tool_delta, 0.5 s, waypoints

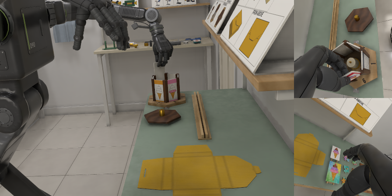R -112 96 700, 0 100 0, 94 0 -33, 96, tips 15 -12 123, 21 106 124, 4 106 125, -13 107 122, -28 104 102. L 30 317 1442, -11 98 19, -43 -22 88, 0, tips 15 -35 125, 21 -48 120, 5 -48 119, -9 -38 59, -21 -38 54. Camera 1259, -3 31 95, 100 9 0

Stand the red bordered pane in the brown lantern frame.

R500501500500500499500 L499492538499499500501t502483494i499507496m500506496r500500500l500500501
